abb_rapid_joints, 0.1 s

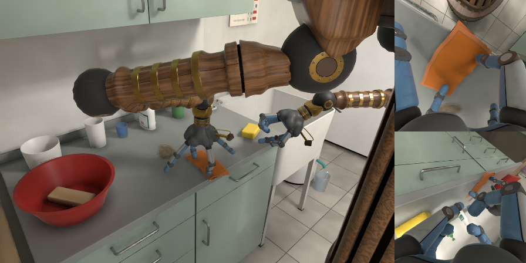R joints 106 60 -142 143 32 -37 0, 410 -114 74, 48 63 -61, 37 49 79, 15, tips 0 0 179, 34 0 132, 0 34 132, -35 0 132. L joints 44 80 -117 121 66 -73 68, 507 136 18, 0 0 -100, -96 27 0, 101, tips 0 61 178, 144 0 160, 0 -59 178, -143 0 160. Torso joints 460. Camera -154 727 664, 66 -57 -49, -65 -76 1
T_ROB_R: MoveAbsJ [105.5,60.1,-141.9,143.3,31.8,-37.3,0.5], vmax, fine, tool0;
T_ROB_R: g_MoveTo 14.6;
T_ROB_R: Set_thumb [0.0,0.1,178.8];
T_ROB_R: Set_index [34.0,0.2,132.0];
T_ROB_R: Set_middle [-0.1,34.3,132.1];
T_ROB_R: Set_ring [-34.5,-0.1,131.7];
T_ROB_L: MoveAbsJ [44.3,79.5,-117.2,121.2,65.6,-73.0,67.6], vmax, fine, tool0;
T_ROB_L: g_MoveTo 100.9;
T_ROB_L: Set_thumb [0.0,61.3,178.2];
T_ROB_L: Set_index [143.8,-0.2,159.6];
T_ROB_L: Set_middle [0.2,-59.3,177.6];
T_ROB_L: Set_ring [-142.9,0.2,159.8];
Set_torso [460.0];

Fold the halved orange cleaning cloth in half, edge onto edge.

T_ROB_R: g_MoveTo 14.5;
T_ROB_R: Set_index [34.7,0.2,132.1];
T_ROB_R: Set_middle [0.1,34.6,131.6];
T_ROB_R: Set_ring [-34.6,-0.2,131.7];
T_ROB_L: MoveAbsJ [45.1,78.4,-116.7,121.5,65.1,-74.2,72.6], vmax, fine, tool0;
T_ROB_L: g_MoveTo 52.1;
T_ROB_L: Set_thumb [0.0,41.3,173.2];
T_ROB_L: Set_index [135.8,-0.2,165.6];
T_ROB_L: Set_middle [-0.3,-29.3,169.4];
T_ROB_L: Set_ring [-134.9,0.2,165.8];
